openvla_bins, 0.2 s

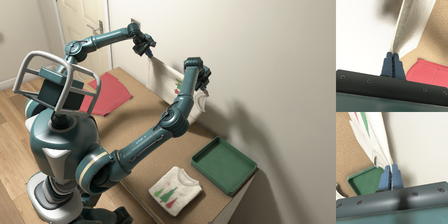R 172 -120 1224, 30 37 88, 64 -76 10, 5. L -101 -320 1411, 32 38 87, -64 76 -10, 3. Base. Camera 1097, 9 -73 -67

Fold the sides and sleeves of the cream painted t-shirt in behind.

125 133 128 128 128 128 15 125 133 128 128 128 128 0 128 128 128
